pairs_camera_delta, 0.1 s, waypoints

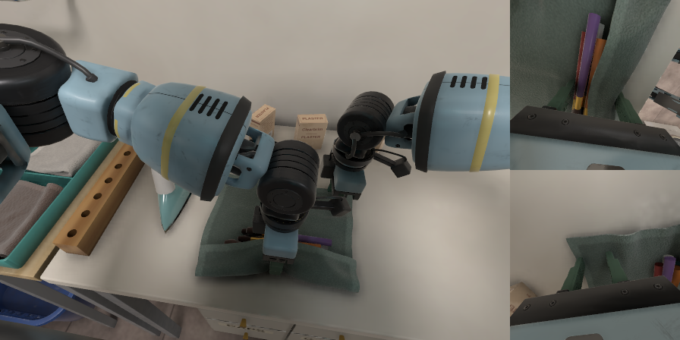R 173 59 543, 0 65 76, -15 75 -65, 40. L 42 146 463, 0 66 75, -15 74 -65, 70. Base. Head 9 49. Camera 1282, 0 -66 -75

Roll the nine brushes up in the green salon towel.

R: position x=+0 y=+2 z=+2 rotation rx=-0.1 ry=-0.1 rz=+0.0 | L: position x=+0 y=+0 z=+1 rotation rx=-0.1 ry=+0.0 rz=+0.1 grip=-4 | base forward=+0 left=+0 turn_left=+0.0 | head pan=+0.2 tilt=+0.0
